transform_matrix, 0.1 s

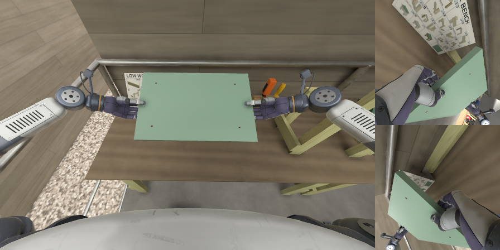R 506 -241 333, 1 100 -1, 50 -1 -86, 11, tips 19 38 123, 21 65 125, 4 63 127, -12 68 122, -27 70 110. L 511 181 331, -1 -100 -1, -50 0 86, 11, tips 20 -37 123, 24 -64 125, 4 -62 127, -13 -68 121, -27 -70 109. Base. Head 0 52. Camera 127 0 686, 61 0 -79, 0 -100 0
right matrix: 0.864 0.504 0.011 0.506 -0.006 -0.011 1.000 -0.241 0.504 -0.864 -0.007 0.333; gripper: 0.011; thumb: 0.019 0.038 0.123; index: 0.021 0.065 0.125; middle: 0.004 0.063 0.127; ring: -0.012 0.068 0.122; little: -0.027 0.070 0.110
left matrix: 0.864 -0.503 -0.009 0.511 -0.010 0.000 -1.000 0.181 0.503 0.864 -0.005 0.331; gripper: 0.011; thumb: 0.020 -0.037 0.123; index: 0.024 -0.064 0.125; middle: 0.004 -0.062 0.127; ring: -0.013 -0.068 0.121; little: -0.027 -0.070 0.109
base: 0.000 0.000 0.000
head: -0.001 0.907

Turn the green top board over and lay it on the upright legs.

right matrix: 0.934 0.358 0.001 0.506 -0.001 0.000 1.000 -0.242 0.358 -0.934 0.001 0.352; gripper: 0.000; thumb: 0.023 0.077 0.099; index: 0.020 0.043 0.116; middle: 0.005 0.044 0.118; little: -0.028 0.070 0.110
left matrix: 0.933 -0.360 -0.008 0.510 -0.006 0.009 -1.000 0.182 0.360 0.933 0.006 0.353; gripper: 0.000; thumb: 0.024 -0.077 0.097; index: 0.020 -0.041 0.116; middle: 0.005 -0.044 0.119; ring: -0.013 -0.067 0.121
head: -0.003 0.907
